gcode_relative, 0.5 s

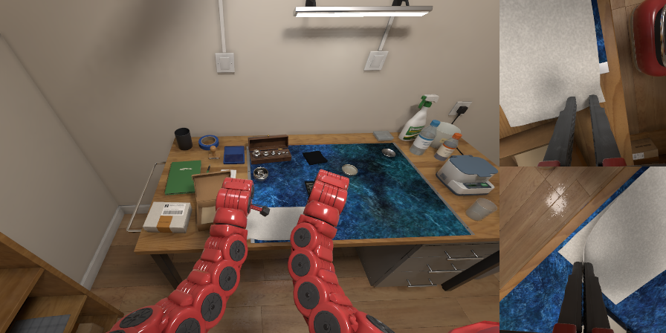R 595 -252 795, 5 0 -100, 74 67 4, 2. L 597 8 765, 0 0 -100, -99 14 0, 17. Camera 167 -4 1506, 73 -3 -69, -4 -100 0

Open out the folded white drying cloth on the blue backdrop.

T1 G91 G1 X0.0 Y0.0 Z0.0 A0.0 B0.0 C0.0 S1.5
T2 G91 G1 X-3.4 Y-0.3 Z13.6 A0.0 B0.0 C0.0 S40.3
